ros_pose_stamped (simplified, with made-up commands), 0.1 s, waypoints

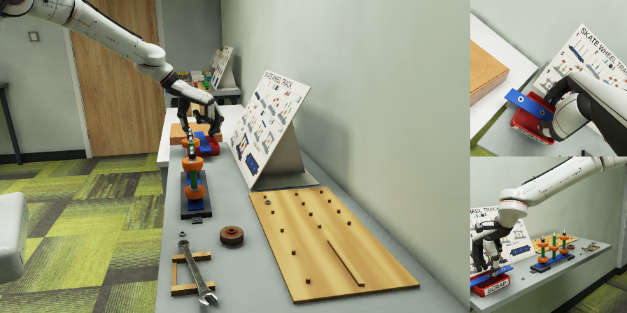R 723 255 870, 4 -3 -100, 96 -28 5, 51, tips 21 30 176, 34 103 178, 8 103 178, -14 57 94, -30 55 85. Base. Camera 313 -785 1192, 43 83 -35, 88 -47 -2
pose: {position: {x: 0.7228, y: 0.2548, z: 0.8697}, orientation: {x: 0.799, y: 0.600, z: 0.008, w: 0.022}}
gripper: {position: 0.0515}
thumb: {thumb_x: 0.0215, thumb_y: 0.0302, thumb_z: 0.1764}
index: {index_x: 0.0335, index_y: 0.1029, index_z: 0.1781}
middle: {middle_x: 0.0085, middle_y: 0.1031, middle_z: 0.1776}
ring: {ring_x: -0.0141, ring_y: 0.0569, ring_z: 0.0941}
little: {little_x: -0.0303, little_y: 0.0552, little_z: 0.0849}
base: {forward: 0.0000, left: 0.0000, turn_left: 0.000}

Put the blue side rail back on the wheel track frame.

pose: {position: {x: 0.7282, y: 0.2556, z: 0.8543}, orientation: {x: 0.798, y: 0.602, z: 0.008, w: 0.021}}
gripper: {position: 0.0444}
thumb: {thumb_x: 0.0215, thumb_y: 0.0372, thumb_z: 0.1754}
index: {index_x: 0.0335, index_y: 0.0989, index_z: 0.1771}
middle: {middle_x: 0.0085, middle_y: 0.1001, middle_z: 0.1766}
ring: {ring_x: -0.0141, ring_y: 0.0569, ring_z: 0.0921}
little: {little_x: -0.0303, little_y: 0.0552, little_z: 0.0839}
base: {forward: 0.0005, left: 0.0001, turn_left: 0.000}
